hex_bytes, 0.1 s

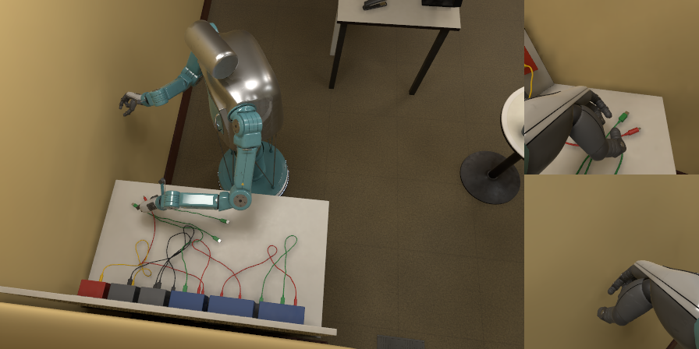R -724 1590 990, -69 57 -44, -54 0 84, 17, tips 15 25 125, 15 70 125, 6 43 74. L -589 1688 571, -29 83 48, 85 0 52, 13, tips 17 -27 106, 17 -67 108, 6 -43 74. Base. Camera 1781, -4 92 38, 100 4 0

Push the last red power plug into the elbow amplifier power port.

800800800800800800D368008008008008008008008008007F37D4886800800800DD4800800800800800800800800800800800800
